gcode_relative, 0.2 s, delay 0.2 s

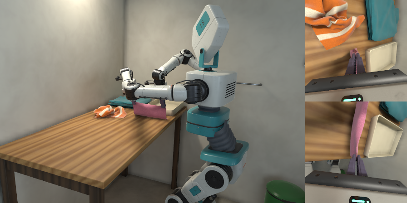R 382 -58 907, 11 -49 -86, 21 -84 51, 6. L 600 -10 904, 11 -49 -86, 20 -84 50, 5. Base. Camera -400 1242 1290, 54 -81 -23, -82 -56 4

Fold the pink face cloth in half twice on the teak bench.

T1 G91 G1 X-3.4 Y11.9 Z-8.8 A0.0 B0.0 C0.0 S7.4
T2 G91 G1 X-3.1 Y12.3 Z-8.4 A0.0 B0.0 C0.0 S1.8
